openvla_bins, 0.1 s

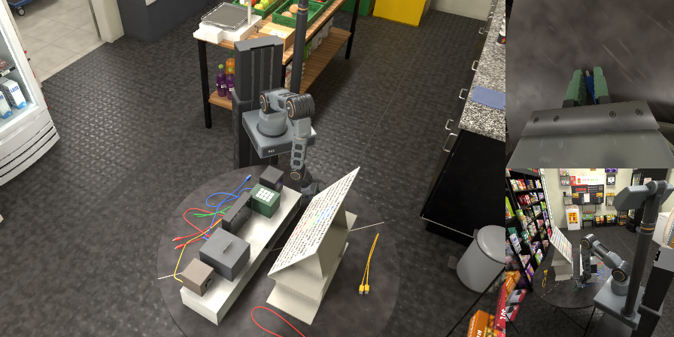R 316 136 1983, 60 68 42, -29 68 -68, 16. Base. Camera 1535, 1 -70 -72

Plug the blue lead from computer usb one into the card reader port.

128 128 128 126 134 125 55 128 128 128
